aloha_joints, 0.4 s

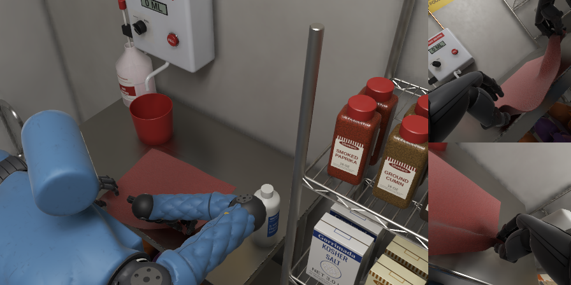R joints 85 6 -110 119 -135 101 -55, 359 1 970, -1 -7 -100, 99 -15 0, 0, tips 18 45 121, 25 58 124, 6 60 124, -13 55 122. L joints 4 86 -70 136 -65 -52 121, 315 298 943, 53 -14 -84, -81 22 -55, 37, tips 17 -19 124, 26 -71 124, 6 -73 124, -15 -71 121. Torso joints 452. Camera -200 -662 2116, 55 49 -68, 64 -77 -4
[0.064, 1.504, -1.216, 2.374, -1.142, -0.902, 2.118, 0.38, 0.017, -0.019, 0.124, 0.026, -0.071, 0.124, 0.006, -0.073, 0.124, -0.015, -0.071, 0.121, 1.479, 0.109, -1.914, 2.083, -2.361, 1.763, -0.965, 0.00, 0.018, 0.045, 0.121, 0.025, 0.058, 0.124, 0.006, 0.060, 0.124, -0.013, 0.055, 0.122, 0.452]

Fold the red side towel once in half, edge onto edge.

[0.054, 1.506, -1.223, 2.367, -1.166, -0.910, 2.134, 0.24, 0.017, -0.027, 0.124, 0.026, -0.065, 0.124, 0.006, -0.065, 0.124, -0.014, -0.063, 0.121, 1.479, 0.109, -1.914, 2.083, -2.361, 1.763, -0.964, 0.00, 0.020, 0.066, 0.110, 0.024, 0.042, 0.117, 0.006, 0.050, 0.120, -0.013, 0.054, 0.121, 0.452]
